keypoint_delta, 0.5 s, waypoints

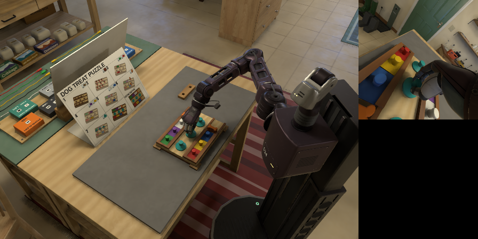R 54 1049 910, -6 100 -4, -62 -7 -78, 11, tips 14 28 104, 21 52 105, 6 52 104, -8 35 47, -18 35 43. Base. Camera 1120, 0 73 68, 100 0 0

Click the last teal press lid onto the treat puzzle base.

R500509500493500492507501509t501518493i497489496m499491496r499501499l500500500 B500500500
